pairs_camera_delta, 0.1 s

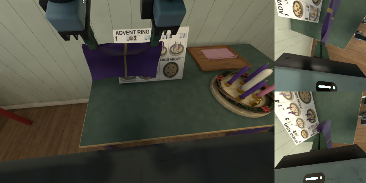R 49 -147 295, -3 28 96, 10 96 -27, 2. L -123 -131 282, -4 27 96, 10 96 -27, 3. Base. Head -6 54. Camera 514, 0 -58 -81

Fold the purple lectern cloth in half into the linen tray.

R: position x=+1 y=+0 z=+0 rotation rx=+0.0 ry=-0.1 rz=+0.0 grip=-2 | L: position x=+1 y=+0 z=+0 rotation rx=+0.0 ry=-0.1 rz=+0.0 grip=-2 | base forward=+2 left=-7 turn_left=+0.0
